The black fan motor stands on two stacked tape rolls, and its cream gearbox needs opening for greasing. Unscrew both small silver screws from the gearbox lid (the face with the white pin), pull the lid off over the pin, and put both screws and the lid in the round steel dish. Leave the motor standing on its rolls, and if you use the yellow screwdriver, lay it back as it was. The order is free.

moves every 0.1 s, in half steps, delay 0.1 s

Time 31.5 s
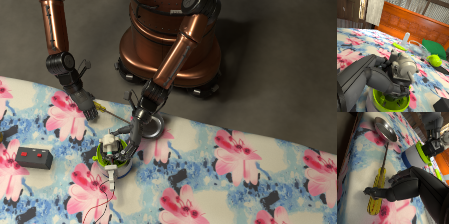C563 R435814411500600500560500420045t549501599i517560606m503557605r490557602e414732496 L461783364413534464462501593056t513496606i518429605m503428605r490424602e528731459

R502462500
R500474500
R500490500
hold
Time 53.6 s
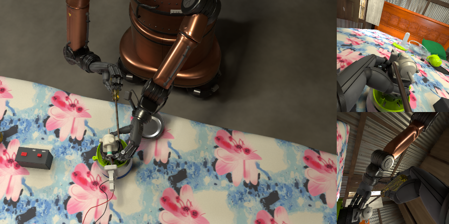C563 R461773409530517406577438513012t509527604i517552605m499553605r490547602e440711477 L461783364413534465462501593056t513497606i518429605m503428605r489424602e528731459

R501500494t507535481m505481490
R501500494
R499498494
Rt507537480i499477488m498483491
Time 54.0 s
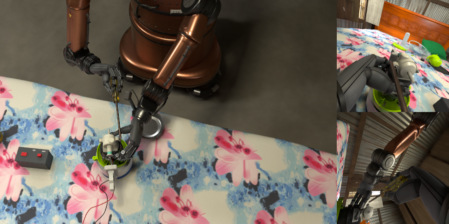C563 R461773408530518406577438513014t508526604i518550605m508554605r490547602e441712477 L461783364413534465462501593056t513497606i518429605m503428605r489424602e528731459

Rt510538479i499479489m496484492
hold
Rt514538480m498482491
R500498502
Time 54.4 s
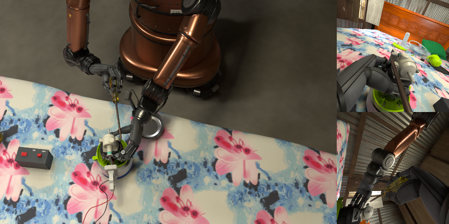C563 R461773408530518406577438513013t506526603i518549604m505554605r490547602e441712477 L461783364413534465463501593056t513497606i518429605m503428605r489424602e528731459

R499498514
R496500526
R499502528502504502500
R498502520506506501500
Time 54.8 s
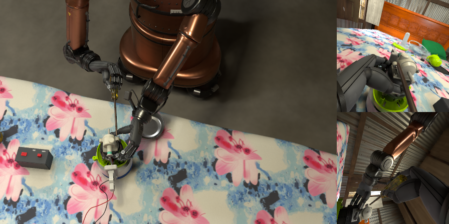C563 R460773411529518406577438512012t515526604i517551605m500550604r490546602e440711477 L461783364413534465463501593056t513497606i518429605m503428605r489424602e528731459

R497498506508506499500t502538478
R498498498508506499500
R500500498
R500500498t500537479i500477488m505485492
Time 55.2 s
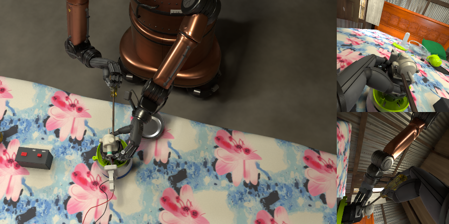C563 R460773413525523406578438505011t516526604i517551605m500550604r490546602e440707477 L461783364413534465462501593056t513497606i518429605m503428605r489424602e528731459

hold
hold
Rt499538479m500485492
Ri500478489m498486493
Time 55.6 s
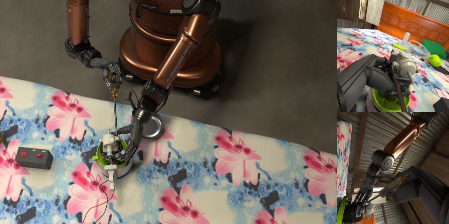C563 R460774412525523406578438505013t515525604i516550604m506552605r490547602e440707477 L461783364413534465463501593056t513497606i518429605m503428605r489424602e528731459

hold
hold
Rt509537480i499480490m499482491
hold
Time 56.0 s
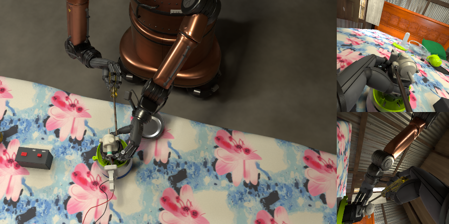C563 R460774412525523406578438505012t506527603i518548604m504555605r490548603e440707477 L461783364413534465462501593056t513497606i518429605m503428605r489424602e528731459

Rt512537480m501480490r500494497
hold
hold
Ri501480490r500499500
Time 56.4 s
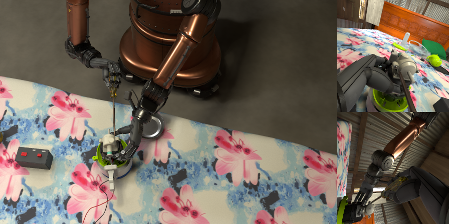C563 R460774412525523406578438505013t511526604i515550604m502552605r490543600e440707477 L461783364413534465462501593056t513497606i518429605m503428605r489424602e528731459

hold
Rr500502501
hold
hold
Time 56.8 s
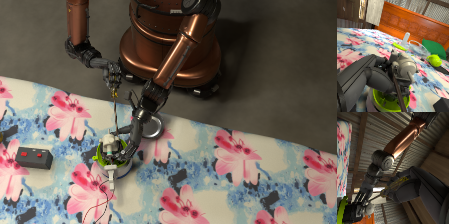C563 R460774412525523406578438505011t513527604i518548604m502553605r490543601e440707477 L461783364413534465462501593056t513497606i518429605m503428605r489424602e528731459

hold
hold
hold
R499498510t502530485i498485492m503485492
R498498518t501525489i498488495m503486494
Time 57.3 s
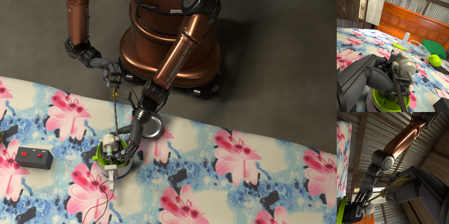C563 R460774412525523406578438506010t514527604i518548604m502553605r490544601e440707477 L461783364413534465462501593056t513497606i518429605m503428605r489424602e528731459

R499498514t500522491i499490496m502487494r500501500
Rt499517494i502496499m499488495r501500500
Rt498515495m499489495
Rt498514495i500497499
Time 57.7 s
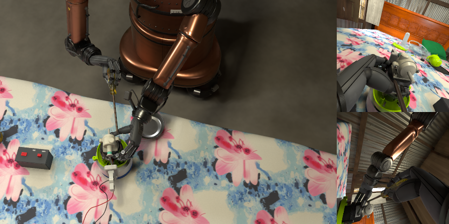C563 R459773415525523406578438505009t514528604i517546603m505553605r489545601e440706477 L461783364413534465463501593056t513497606i518429605m503428605r489424602e528731459

Rt497513495
Rt496513495i500498499
Rt496512496m500490496
hold
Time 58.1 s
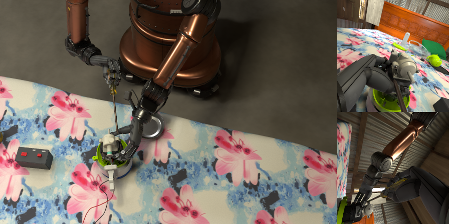C563 R459773415525523406578438505009t514527604i517546603m505553605r490544601e440706477 L461783364413534465463501593056t513497606i518429605m503428605r489424602e528731459

Rt496512496i500499500
hold
Rm499491496
Rr500499500
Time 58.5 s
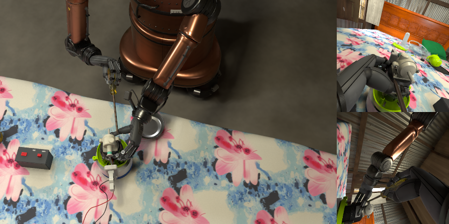C563 R459773415525523406578438505010t514527604i517547604m505553605r490545601e440706477 L461783364413534465463501593056t513497606i518429605m503428605r489424602e528731459

Rt496512496
hold
hold
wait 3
R508506499488504505500
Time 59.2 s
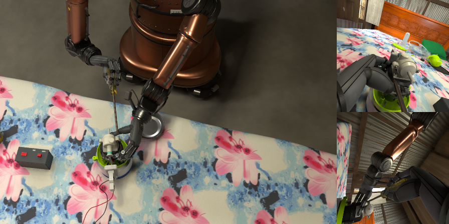C563 R459773415525523406578438505010t514527604i517547604m504553605r489544601e440706477 L461783364413534465463501593056t513497606i518429605m503428605r489424602e528731459

R516510497479508510500
R511506491483506508500
R505500488492502503500
R501498492
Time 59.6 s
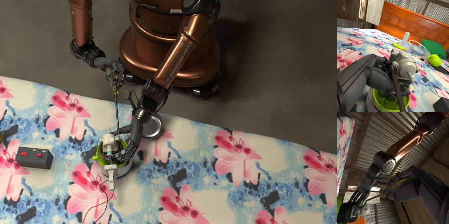C563 R461775413521513403581442509010t514527604i517547604m504553605r489544601e441710477 L461783364413534465463501593056t513497606i518429605m503428605r489424602e528731459

Rt496512496i499500500m500490496
hold
hold
R496496498
R494494497
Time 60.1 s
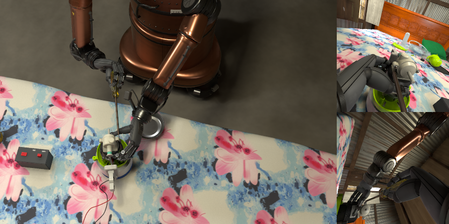C563 R462774413521513403581442509010t514527604i517547604m504553605r489544601e441711477 L461783364413534465462501593056t513497606i518429605m503428605r489424602e528731459

R496494498
hold
R500498500
Rt495512496i501500500r501499499
hold
